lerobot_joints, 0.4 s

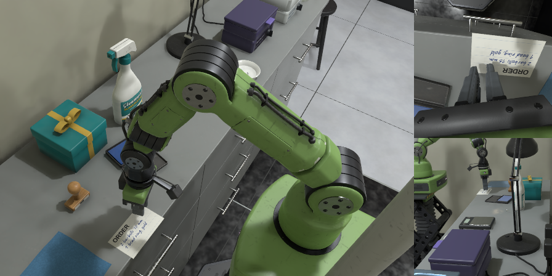R joints -22 48 -6 113 -5 17 2, 387 120 38, 2 1 -100, -29 96 0, 15. Torso joints 280. Camera 78 499 855, 26 -61 -75, -86 -50 11
{"j1.pos": -21.7, "j2.pos": 48.3, "j3.pos": -6.1, "j4.pos": 113.1, "j5.pos": -4.9, "j6.pos": 17.1, "j7.pos": 2.3, "grip.pos": 16, "t1.pos": 280.4}

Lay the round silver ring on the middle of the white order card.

{"j1.pos": -9.5, "j2.pos": 45.1, "j3.pos": -11.1, "j4.pos": 114.6, "j5.pos": -9.2, "j6.pos": 11.8, "j7.pos": -6.1, "grip.pos": 16, "t1.pos": 280.3}
